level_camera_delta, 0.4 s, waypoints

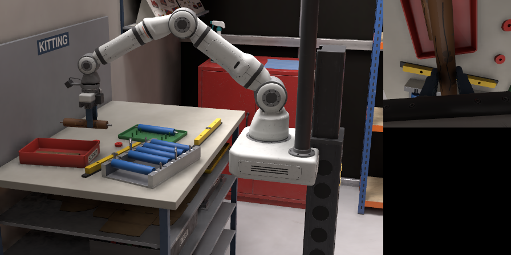R -371 630 2040, 0 100 -1, 22 1 97, 31. Base. Camera 780, 0 30 95, 100 0 0

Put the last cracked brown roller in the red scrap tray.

R450504534500493501487 B500500500
